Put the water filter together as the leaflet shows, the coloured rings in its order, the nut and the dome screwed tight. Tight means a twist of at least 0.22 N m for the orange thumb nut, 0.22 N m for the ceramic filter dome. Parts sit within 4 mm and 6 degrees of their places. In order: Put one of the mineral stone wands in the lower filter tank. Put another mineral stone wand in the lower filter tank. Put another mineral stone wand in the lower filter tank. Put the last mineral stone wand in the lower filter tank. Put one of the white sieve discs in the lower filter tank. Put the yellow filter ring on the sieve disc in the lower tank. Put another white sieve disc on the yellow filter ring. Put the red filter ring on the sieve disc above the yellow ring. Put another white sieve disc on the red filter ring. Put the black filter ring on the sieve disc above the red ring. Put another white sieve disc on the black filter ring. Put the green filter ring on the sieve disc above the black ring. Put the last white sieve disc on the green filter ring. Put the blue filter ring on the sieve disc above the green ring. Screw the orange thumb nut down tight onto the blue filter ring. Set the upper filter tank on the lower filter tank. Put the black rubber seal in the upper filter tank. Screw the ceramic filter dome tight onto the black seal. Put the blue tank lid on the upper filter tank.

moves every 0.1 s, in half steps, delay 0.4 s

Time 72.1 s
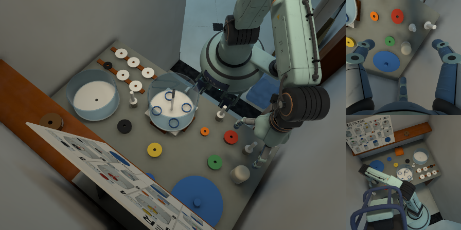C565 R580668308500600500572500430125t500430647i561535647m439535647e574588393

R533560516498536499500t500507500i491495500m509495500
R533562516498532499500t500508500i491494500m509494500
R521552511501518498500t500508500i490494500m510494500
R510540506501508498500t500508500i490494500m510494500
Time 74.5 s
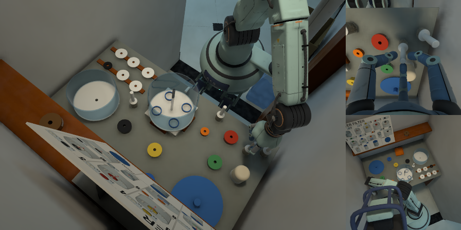C565 R591699316500600500539500408024t500477646i516509646m484510646e576590388

Rt500505500i496498500m504498500
Rt500505500i496498500m504498500
Rt500505500i496498500m504498500
Rt500501500i500499500m504498500
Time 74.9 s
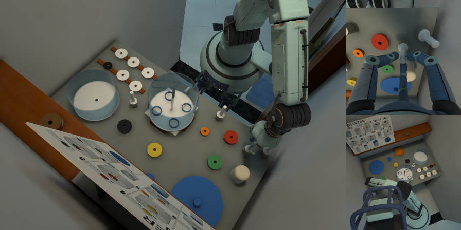C565 R591699316500600500539500408019t500481647i515508646m485508646e576590388

Rt500502499i497498499m503498499
Rt500506497i492495496m507496496
Rt500509495i488494493m510494493
Rt500507496i491495495m507495495
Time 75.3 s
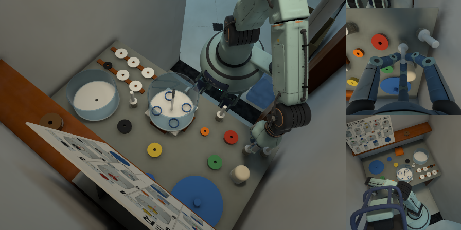C565 R591699316500600500539500408011t500485647i512507647m489507647e576590388

Rt500507497
hold
hold
R496478502
R490454508
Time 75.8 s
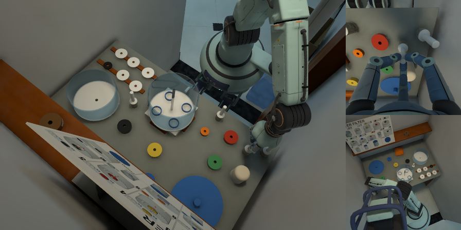C565 R591699316500600500539500408009t500486646i510506646m490506646e576590388

R473436521502504501500
R453428534504506500500
R437428543506506501500t500508496i491494495m509495495
R430434551506508501500t500509496i490493494m510495494
